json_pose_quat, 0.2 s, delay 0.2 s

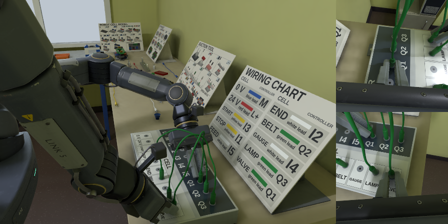R 495 -147 846, 62 20 -75, 30 -95 0, 11. L 600 -55 847, 3 -71 -70, -100 -3 0, 11. Base. Camera 386 -538 1267, 23 88 -42, 97 -26 0
{"right": {"position": [0.495, -0.147, 0.846], "rotation": [0.055, -0.926, -0.142, -0.346], "gripper": 0.011}, "left": {"position": [0.600, -0.055, 0.847], "rotation": [0.268, 0.662, -0.642, 0.280], "gripper": 0.011}, "base": [0.000, 0.000, 0.000]}

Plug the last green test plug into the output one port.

{"right": {"rotation": [0.054, -0.926, -0.142, -0.347], "gripper": 0.000}, "left": {"position": [0.599, -0.055, 0.848], "rotation": [0.267, 0.662, -0.643, 0.278], "gripper": 0.000}}
